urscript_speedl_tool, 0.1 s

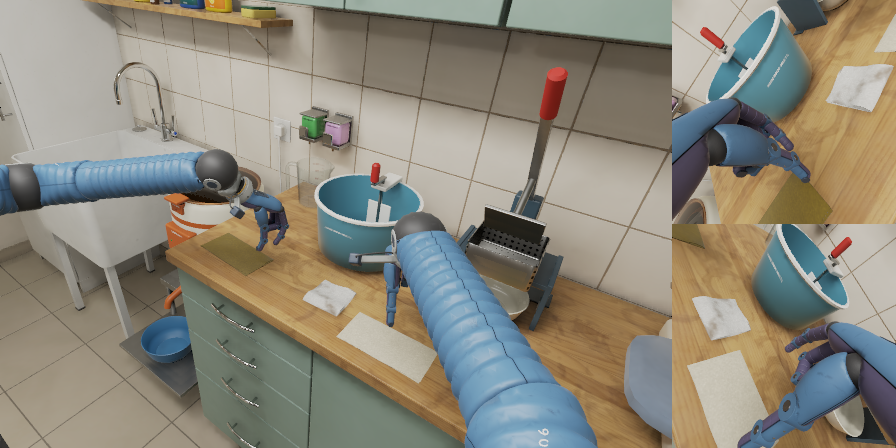R 145 546 624, 0 100 0, 8 0 100, 84, tips 15 -26 139, 15 111 142, 6 34 80, -9 31 70. L -135 562 822, 1 100 2, -84 2 -54, 14, tips 16 -20 144, 15 -64 142, 6 -34 80, -9 -32 71. Camera 669, 3 52 86, 100 -6 0

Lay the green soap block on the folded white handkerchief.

speedl(in_tool([0.001, 0.000, 0.000, 0.00, 0.00, 0.00]), a=5) # right
rq_move(70) # right
set_thumb([0.000, 0.000, 0.000]) # right
set_index([0.000, 0.000, 0.000]) # right
set_middle([0.000, 0.000, 0.000]) # right
set_ring([0.000, 0.000, 0.000]) # right
speedl(in_tool([-0.071, 0.060, -0.025, -0.07, 0.09, 0.16]), a=5) # left
rq_move(224) # left
set_thumb([0.000, 0.000, 0.000]) # left
set_index([0.000, 0.000, 0.000]) # left
set_middle([0.000, 0.000, 0.000]) # left
set_ring([0.000, 0.000, 0.000]) # left
